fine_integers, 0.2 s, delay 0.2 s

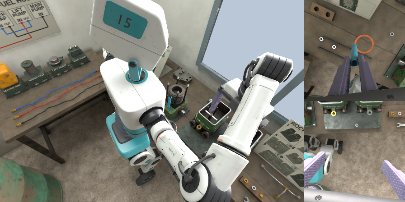R 247 -365 536, 0 0 -100, 0 -100 0, 128. L 305 367 272, 0 1 -100, 69 -72 -1, 17. Base. Camera -118 -462 1036, 29 51 -81, 87 -49 1
24663,-36487,53581,31403,3,-3,12800,30525,36687,27200,-29063,-11711,-29,1727,0,0,0

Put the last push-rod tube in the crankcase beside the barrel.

24660,-36496,53580,31416,3,4,12800,29541,26471,28413,-29395,-11014,-8,0,-15,0,4
